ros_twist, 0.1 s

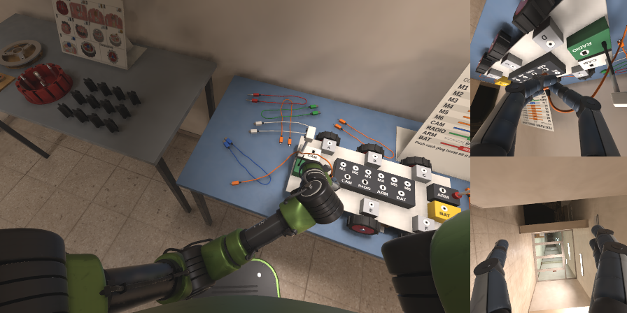R 108 -915 1270, 5 -100 3, 0 3 100, 126, tips 0 -75 146, 12 74 147, -12 74 147. L 381 -294 1011, 28 -59 -75, 91 41 2, 0, tips 0 8 143, 12 4 142, -12 -14 147. Base. Head -1 60. Camera 98 -6 1647, 50 -1 -87, -3 -100 0

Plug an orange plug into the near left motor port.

right_twist: {linear: {x: 0.000, y: 0.000, z: 0.000}, angular: {x: 0.00, y: 0.00, z: 0.00}}
right_gripper: {position: 0.126}
right_thumb: {thumb_x: 0.000, thumb_y: 0.000, thumb_z: 0.000}
right_index: {index_x: 0.000, index_y: 0.000, index_z: 0.000}
right_middle: {middle_x: 0.000, middle_y: 0.000, middle_z: 0.000}
left_twist: {linear: {x: -0.002, y: -0.007, z: -0.100}, angular: {x: 0.13, y: -0.28, z: 0.01}}
left_gripper: {position: 0.000}
left_thumb: {thumb_x: 0.000, thumb_y: 0.000, thumb_z: 0.000}
left_index: {index_x: 0.000, index_y: 0.000, index_z: 0.000}
left_middle: {middle_x: 0.000, middle_y: 0.000, middle_z: 0.000}
cmd_vel: {linear: {x: 0.000, y: 0.000}, angular: {z: 0.00}}
head: {pan: 0.00, tilt: 0.00}
